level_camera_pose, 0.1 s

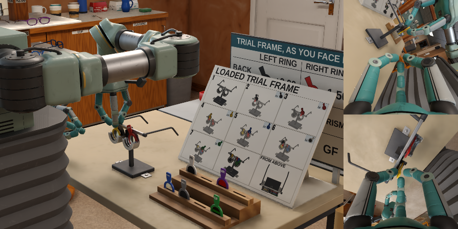R -159 487 1447, 5 100 1, -76 5 -65, 14, tips 0 -16 146, 12 8 146, -12 8 146. L -274 529 1498, 78 11 -62, 9 -99 -6, 11, tips 0 14 147, 12 -7 146, -12 -7 146. Base. Camera 633, 0 31 95, 100 0 0
R460622612505600501424505435014t500500500i500500500m500500500 L431632625578511438509401494011t500500500i500500500m500500500 B500500500

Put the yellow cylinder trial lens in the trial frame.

R460622612505600501424505435018t500498501i501501500m498501501 L431632625578511438509401494012t500500499
